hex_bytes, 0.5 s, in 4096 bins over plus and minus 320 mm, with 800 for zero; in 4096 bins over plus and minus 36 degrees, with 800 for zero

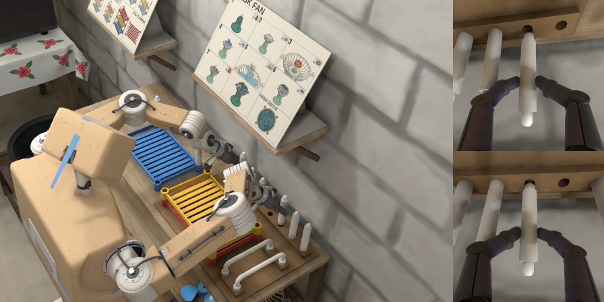R 246 1405 1251, 58 75 33, -49 0 87, 16, tips 0 -16 145, 0 17 145. L 111 1398 1448, 58 74 33, -49 0 87, 16, tips 0 16 145, 0 -17 146. Base. Camera 1528, 3 68 73, 100 -4 0

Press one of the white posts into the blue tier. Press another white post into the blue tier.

83E89864371C7FA70CFC680080080080080080083A94E61E8187FA817FD0800800800800800800800800800
